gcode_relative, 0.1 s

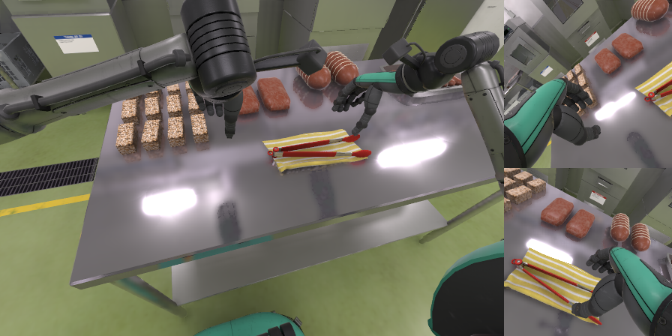R 485 -365 120, 1 24 -97, 100 -6 0, 76, tips 15 2 124, 21 92 125, 4 92 125, -12 93 122, -27 93 108. L 469 -74 172, 14 -1 -99, -99 5 -14, 42, tips 15 -18 124, 21 -75 126, 4 -75 126, -13 -75 121, -27 -78 110. Camera 140 -22 426, 61 -20 -77, -27 -96 4

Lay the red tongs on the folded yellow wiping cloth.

T1 G91 G1 X-2.9 Y-10.8 Z10.3 A0.0 B0.0 C0.0 S76.0
T2 G91 G1 X0.0 Y0.0 Z0.0 A0.0 B0.0 C0.0 S41.7
